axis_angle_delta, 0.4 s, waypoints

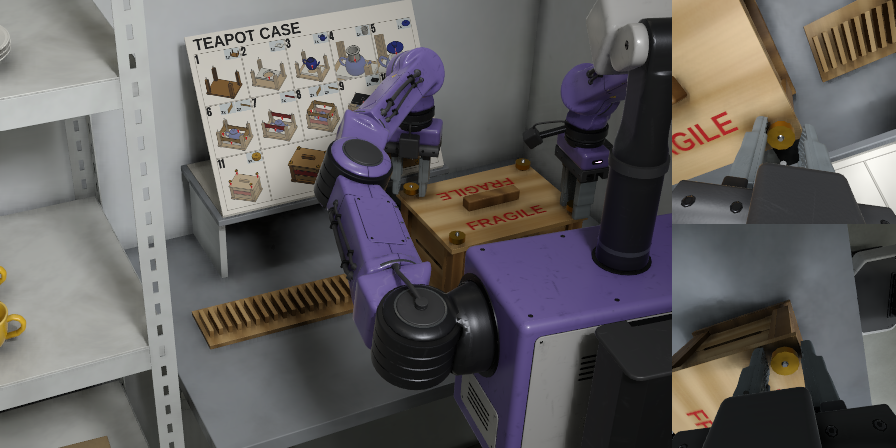R 503 -201 173, 0 0 -100, -100 0 0, 34. L 633 45 175, 0 0 -100, 46 89 0, 34. Base. Camera -871 628 1133, 80 -24 -54, -28 -96 1

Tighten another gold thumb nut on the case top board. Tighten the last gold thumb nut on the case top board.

right position: -0.1 0.1 -0.1; rotation: 0.00 0.00 1.00 57.8
left position: -0.1 -0.1 0.0; rotation: 0.00 0.00 1.00 57.5
base: 0.0 0.0 0.0
